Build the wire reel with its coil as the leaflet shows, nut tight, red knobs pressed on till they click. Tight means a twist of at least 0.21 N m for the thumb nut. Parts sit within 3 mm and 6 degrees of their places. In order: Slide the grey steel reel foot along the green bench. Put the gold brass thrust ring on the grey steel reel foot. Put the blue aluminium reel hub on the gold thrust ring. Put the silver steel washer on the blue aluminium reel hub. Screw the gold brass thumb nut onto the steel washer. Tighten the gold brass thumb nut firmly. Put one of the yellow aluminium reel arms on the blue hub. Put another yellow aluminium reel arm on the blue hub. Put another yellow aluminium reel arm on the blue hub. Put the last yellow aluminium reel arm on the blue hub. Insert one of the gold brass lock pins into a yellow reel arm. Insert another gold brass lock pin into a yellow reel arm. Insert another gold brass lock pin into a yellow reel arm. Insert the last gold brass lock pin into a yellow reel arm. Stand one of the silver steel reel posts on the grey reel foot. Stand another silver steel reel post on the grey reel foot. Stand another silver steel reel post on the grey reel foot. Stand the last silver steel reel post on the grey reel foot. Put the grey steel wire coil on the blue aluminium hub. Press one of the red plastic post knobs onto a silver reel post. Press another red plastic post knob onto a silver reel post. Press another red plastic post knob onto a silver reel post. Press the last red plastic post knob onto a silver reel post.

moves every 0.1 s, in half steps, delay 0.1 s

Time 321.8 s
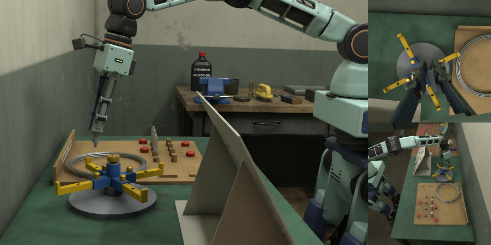C512 R451554496478597490459500591014e537469556

R480504430
R482506435
R487514447
R488524460
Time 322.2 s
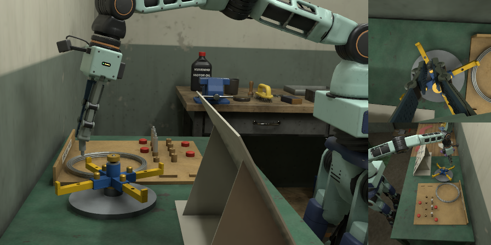C512 R447555482478597490459500591014e535477541

R493534478
R496540492
R500540500
R500532500
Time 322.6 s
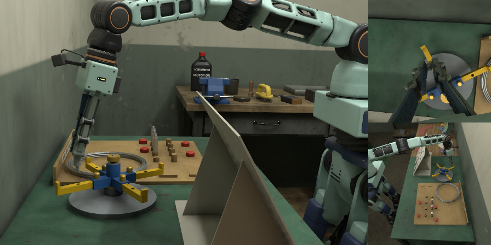C512 R445563478477597490459500591014e534484534

R500522500
R501516498
R501508498
hold
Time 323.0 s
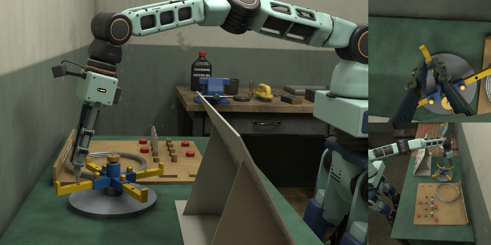C512 R445568477477597490459500591014e533486534

hold
R502500501
hold
hold
R501500503
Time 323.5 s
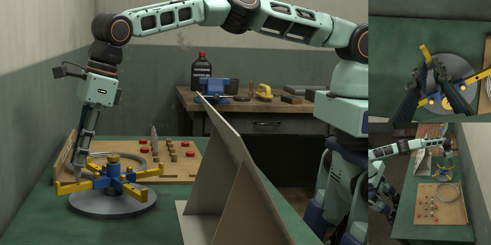C512 R446568477477597490459500591014e533486534

R504502501
R502502501
R500504500
hold
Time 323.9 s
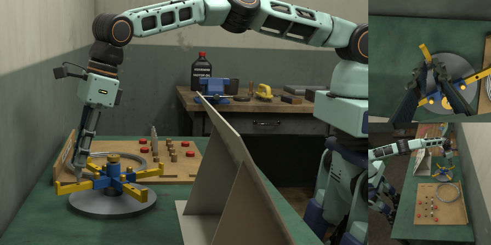C512 R446568478477597490459500591014e533486535

R500504500
R499504502
R499504502
R500504500
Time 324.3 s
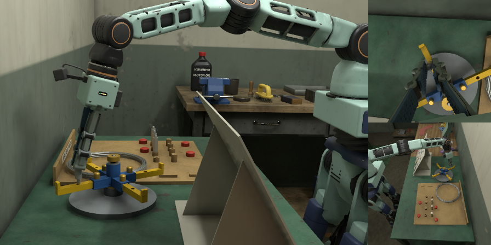C512 R446569478477597490459500591014e533486535

R502504501
R502504501
R502508501
R500512500e497514501
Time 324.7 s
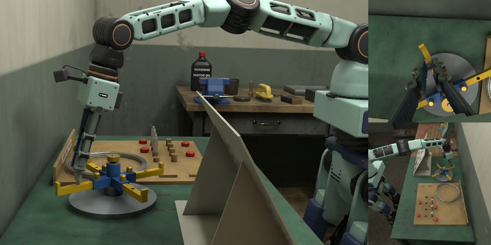C512 R446570478476597489459500591014e533486535

R500512500
R499506502
R500504500
R500506500
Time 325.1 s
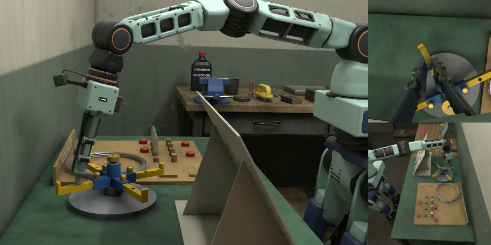C512 R446572478477597490459500591014e533488535

R500506500
hold
hold
R502504501
R502506501
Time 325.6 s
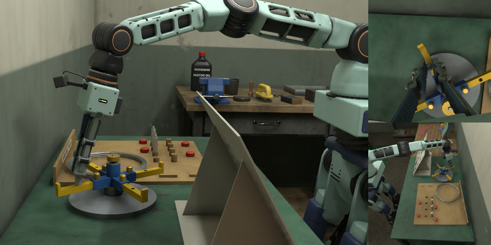C512 R446573478477597489459500591014e533489535

hold
R500508500
R500510500
R500512500
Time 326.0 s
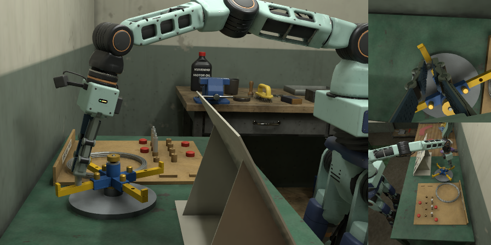C512 R446573478477597489459500591014e533489535

R500514500
R500516500
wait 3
R502510501
R500506500501500498515
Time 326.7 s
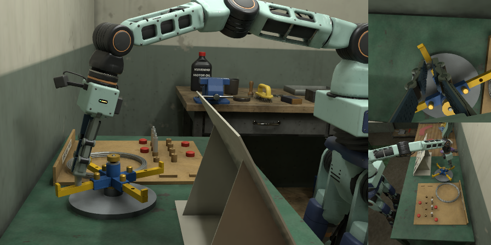C512 R446573478476597489459500591014e533489535

R500502500501500498503
R500498500500500500510
hold
hold
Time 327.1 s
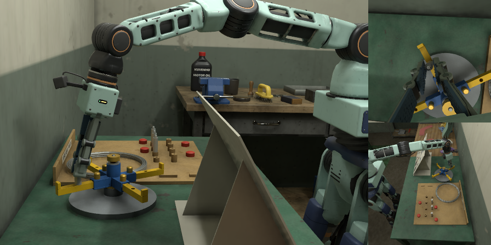C512 R446573478477597490459500591020e533489535

hold
hold
hold
R502492501
R500484500
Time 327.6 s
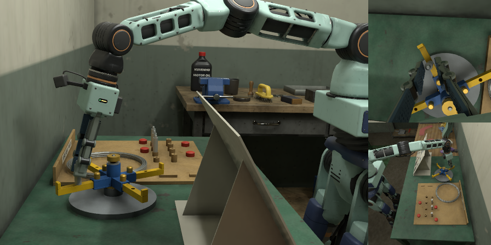C512 R446573478477597490459500591025e533488535

R500474500
R500468500
R502462505
R505460510501500498500
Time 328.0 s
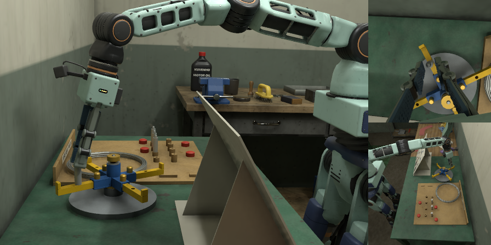C512 R446567478476597489459500591025e533486536

R512468527501504496500
R517478544502506494504
R522490558502506494500
R525494563502506494500e505472559
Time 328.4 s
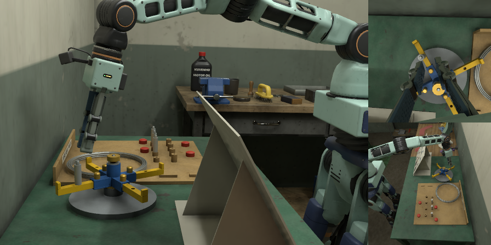C512 R449561485479597491462500592028e534479541

R526496566503508492497
R528496567503508492500
R527496564503508492500
R526496566503508492500
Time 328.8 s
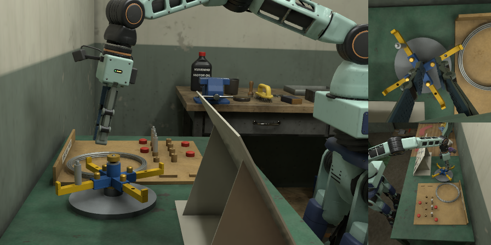C512 R455560499482598494467500594026e536472553

R526496566503508492500
R527496569503508491500
R524496565503508492500e510486544
R524498565503506492505
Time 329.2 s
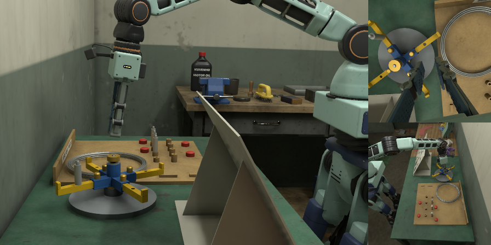C512 R460559514487599497473500596026e539466563

R522500565502506494500
R522504565502506494500
R524506565500506494500
R522506565500506494505
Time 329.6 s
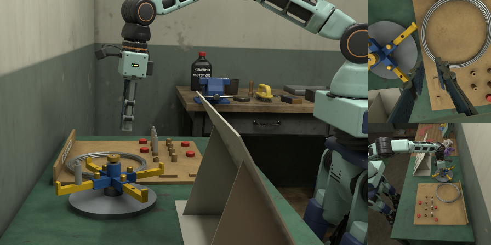C512 R465559528491600498477500597028e543462572

R523506567502506494497
R524508565501506496500e520494541
R523506563501506496500
R523506567501506496500
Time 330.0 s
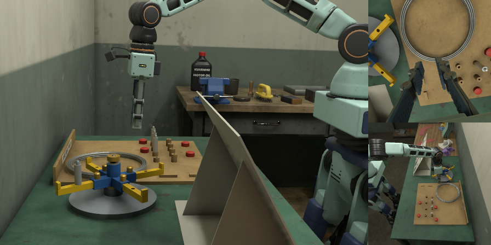C512 R471561542494600499482500598028e547460581

R523506567501506496500
R523508567499506496500
R522508567500506494500
R522506567502506494500e517502536
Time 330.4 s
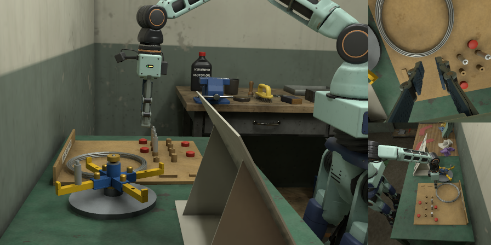C512 R476562557496600499486500599028e552458589

R522508565501504496500
R523510563501504496500
R515516554
R510524544501502498500
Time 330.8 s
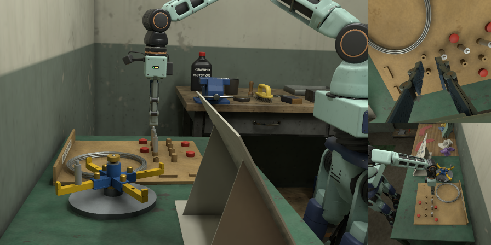C512 R480564571500600500490500599028e556458596

R505528534
R502526524
R502522518
R502514513
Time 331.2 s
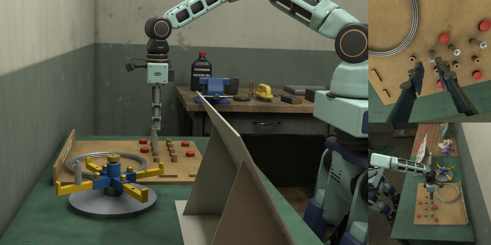C512 R481570577500600500490500600028e557460599

R502508507
hold
hold
hold
R500502500
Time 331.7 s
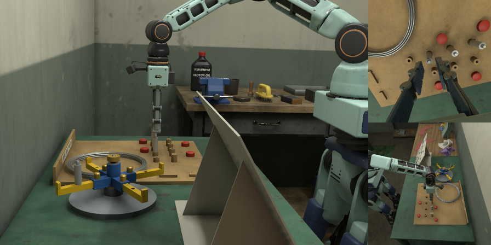C512 R482571579500600500490500600028e557461600

R500508500
R498514499
R498516499500500500503
R500520500500500500503
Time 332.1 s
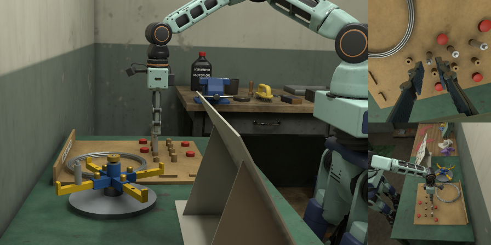C512 R481573579500600500490500600028e556462600

R500524500500500500496
R501526498e494518506
R499524497
R500522500
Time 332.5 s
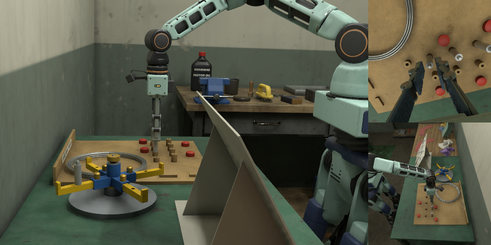C512 R482579578500600500490500600026e555465601

R497516501
R498514499
R500510500
R500506500500500500503
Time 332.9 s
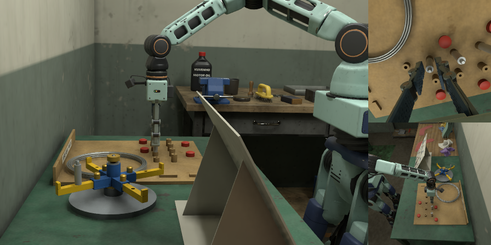C512 R481582579500600500490500600026e554467601

R500500500500500500503
R500500500500500500503
R500500500500500500478
hold
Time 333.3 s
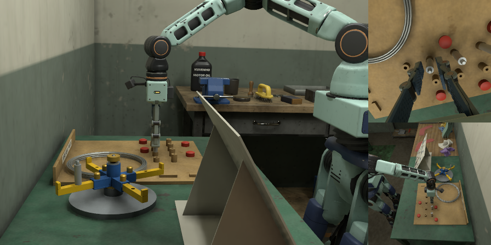C512 R481583579500600500490500600029e553468601

hold
hold
hold
hold
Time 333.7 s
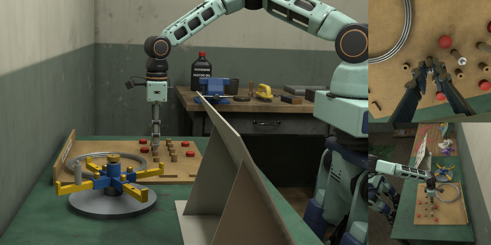C512 R481583579500600500490500600014e553468601

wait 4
R500492500
R500486500
R501478498
R501472498
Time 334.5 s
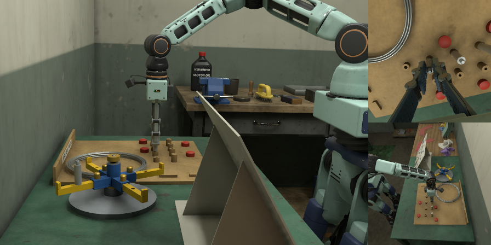C512 R481581579500600500490500600014e554467601

R501466492
R499462485
R498462470
R495462458
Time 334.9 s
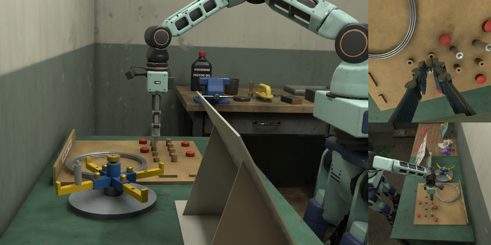C512 R481574577500600500490500600014e555463599

R495460447e498484480
R494460443
R495466441
R494470439
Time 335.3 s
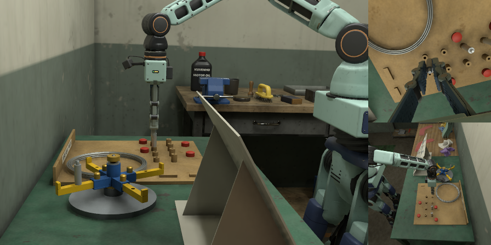C512 R480566566500600500490500600014e555459594

R490476435
R489484433
R490490431
R490490431499500502500e481506468
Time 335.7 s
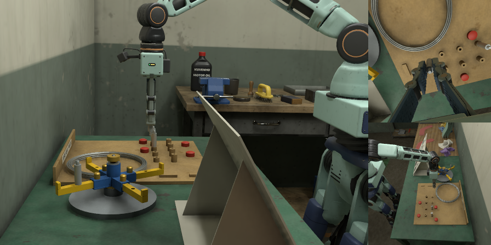C512 R478560552501600500490500600014e552457586

R489490433
R490490431
R491488429
R489488433
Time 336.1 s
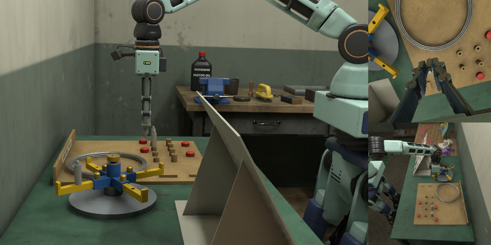C512 R476558537500600500490500600014e548458578

R490488431
R490488431e480514459
R488488430
R489490433
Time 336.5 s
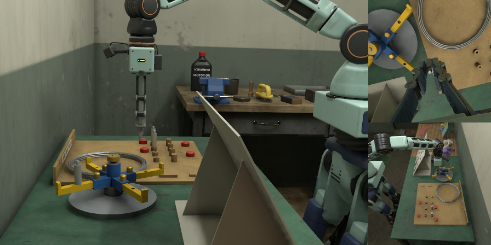C512 R474556522500600500490500600014e544459569

R490490431
R494492432
R499496430
R503498429
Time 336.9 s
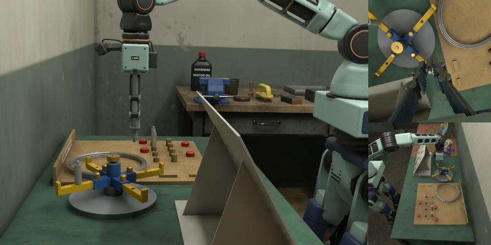C512 R472554507500600500490500600014e540462558

R506500432e492516457
R507502430
R507502430
R507500430
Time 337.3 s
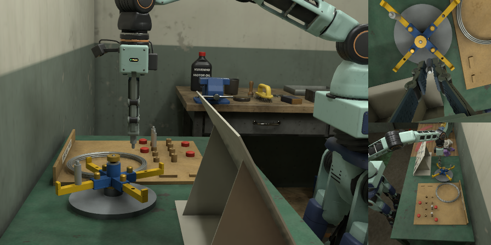C512 R473554492500600500490500600014e539466548

R509502431
R507506437
R504518453
R502534471
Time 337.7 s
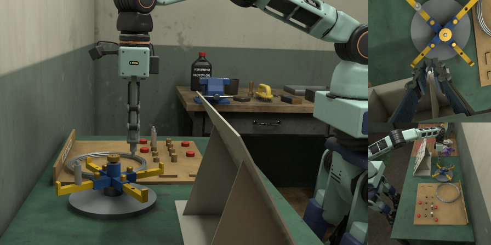C512 R474554477500600500490500600014e538470536

R501542485
R501542496e490522503
R501538503
R499532502
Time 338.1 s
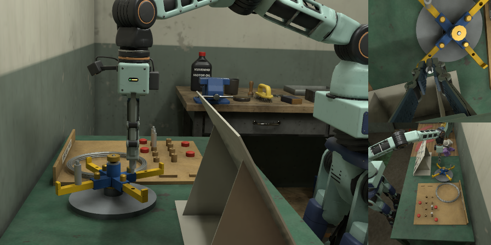C512 R475563473500600500490500600014e537475533

R499524502
R500516500
hold
hold
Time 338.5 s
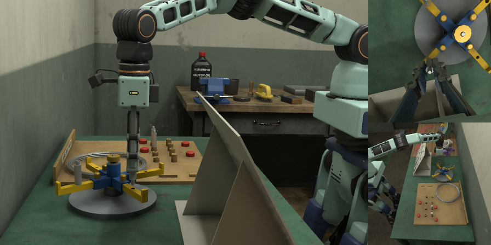C512 R475568473500600500490500600014e536477533

hold
R500500500
R503502499
hold
R503502499
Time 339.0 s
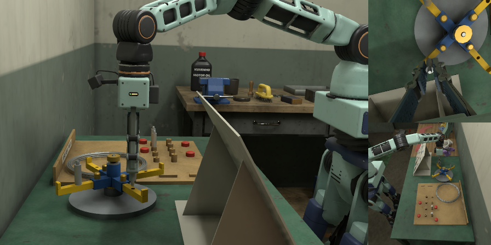C512 R475569473500600500490500600014e536478533

R503504499
R500506500
R500504500
R500504500
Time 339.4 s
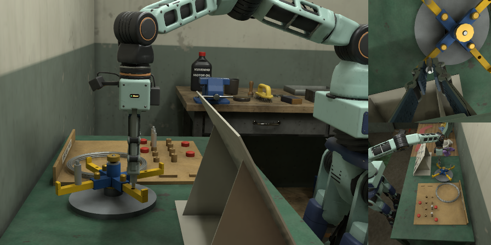C512 R475570473500600500490500600014e536478533

R500504500
R500504500
R500504500
R500506500
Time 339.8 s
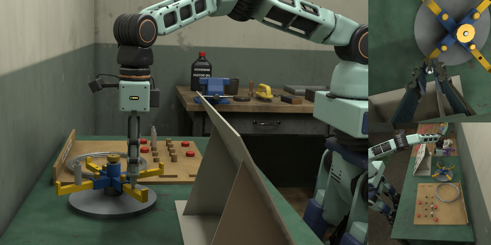C512 R475571473500600500490500600014e536478533

R500506500
R501506498
R501506498
R500506500
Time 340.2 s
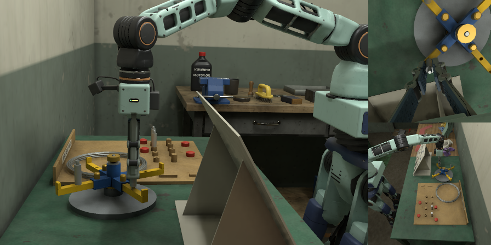C512 R475572473500600500490500600014e536479533

R500506500
R500508500
R500510500
R500508500
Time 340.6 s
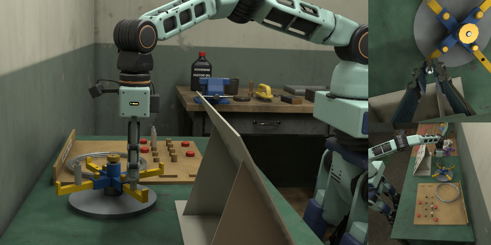C512 R475574473500600500490500600014e535480533

hold
hold
R500504500
R500502500501500498515
R500498500500500500503
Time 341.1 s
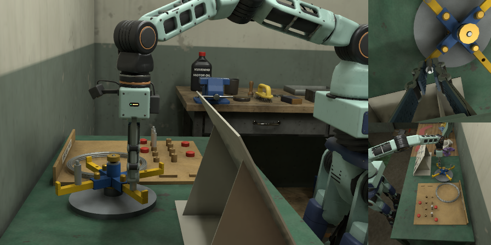C512 R475574473500600500490500600014e535480532

R500496500500500500509
hold
hold
R500500500
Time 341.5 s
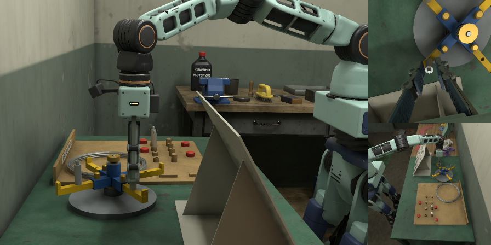C512 R475573473500600500490500600025e536480532

hold
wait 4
R500492500
R500484500
R500476500
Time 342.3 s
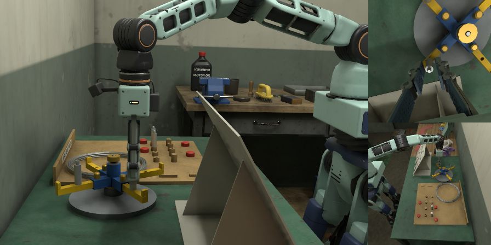C512 R475572473500600500490500600025e536479532

R500470500
R499462504
R500460513
R500464530e503472535
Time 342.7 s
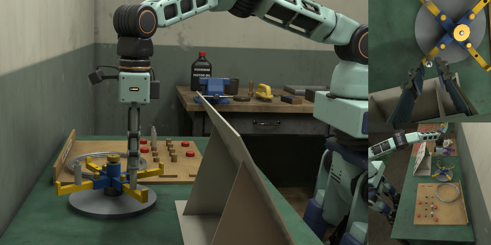C512 R475565473500600500490500600025e537476533

R501476547499498502500
R501484559499496502500
R501492566499496502500
R499494570499496502500
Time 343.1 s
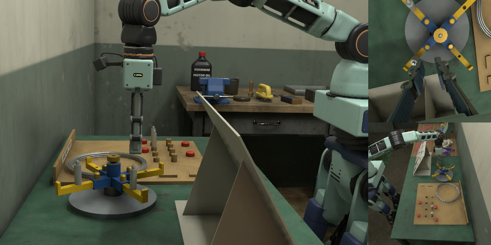C512 R475560484498600500489500599025e537469542

R499496570500496500500
R500496568500496500500e509486554
R500496568500496500500
R501496570499496502500
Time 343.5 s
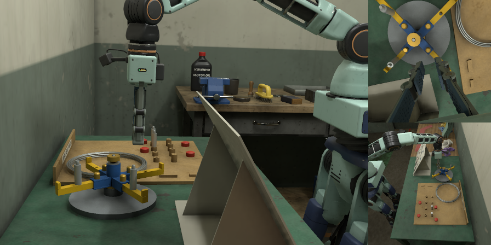C512 R475559499497600499486500599025e540463554

R501496572499496502500
R502498573
R503500571502498501500
R504502569502496501500e515490548
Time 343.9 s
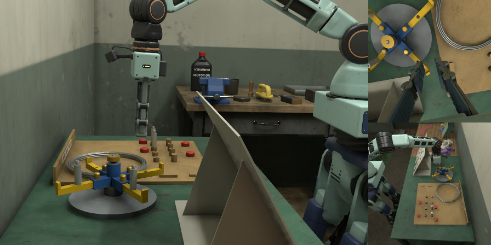C512 R476559515496600499483500599025e543459565

R504504569499498502504
R503506571499498502500
R504506569
R504504567500498500497
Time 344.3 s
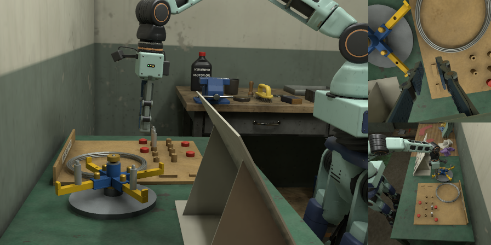C512 R476559528494600499481500598029e547456576

R504504567500498500500e519498543
R506504570500498500500
R506506570499498502500
R504506569
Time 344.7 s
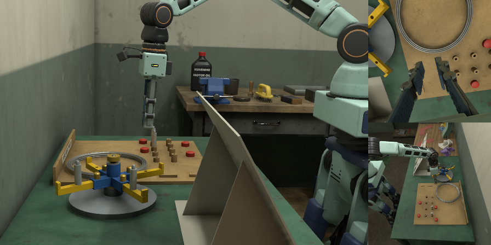C512 R477561545494600498480500598027e552455585

R504506569502498501500
R505506572502498501500e521504539
R506506570499498502500
R506506570499498502500
